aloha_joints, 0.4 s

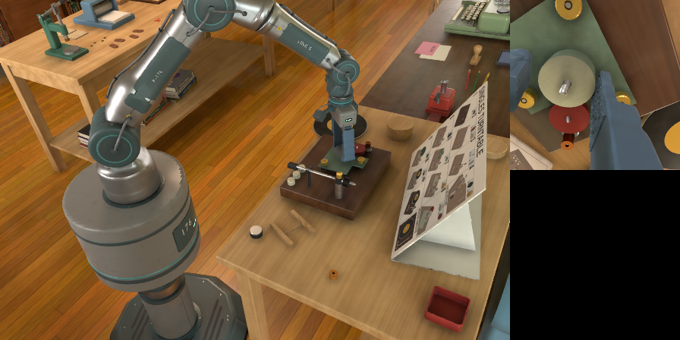R joints -25 39 92 0 49 -1, 570 254 80, 0 0 -100, -44 90 0, 58. Torso joints 133. Base. Camera 663 -803 876, -25 73 -63, 97 24 -10
[-0.441, 0.683, 1.611, -0.002, 0.847, -0.018, 0.65, 0.133, 0.000, 0.000, 0.000]

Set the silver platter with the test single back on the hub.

[-0.465, 0.615, 1.590, -0.036, 0.934, -0.061, 0.65, 0.133, 0.000, 0.000, 0.000]
